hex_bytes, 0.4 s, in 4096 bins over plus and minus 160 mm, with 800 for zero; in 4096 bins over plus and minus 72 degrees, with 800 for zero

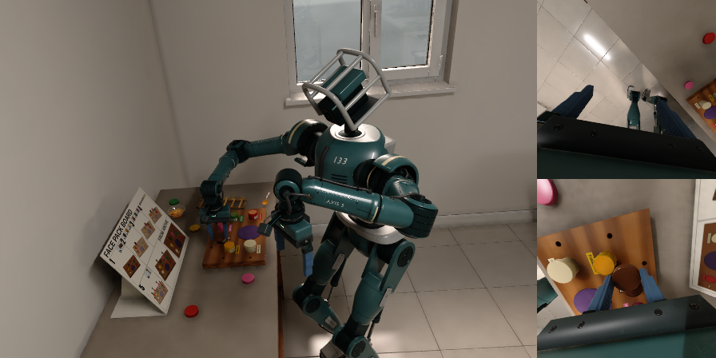R -275 933 1303, 0 100 0, -100 0 0, 45. L 4 666 812, 0 100 0, -52 0 86, 110. Base. Camera 1017, -4 47 88, 100 9 0

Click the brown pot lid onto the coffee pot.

64F82F8907FC80580EADC800800800800800800000800800800
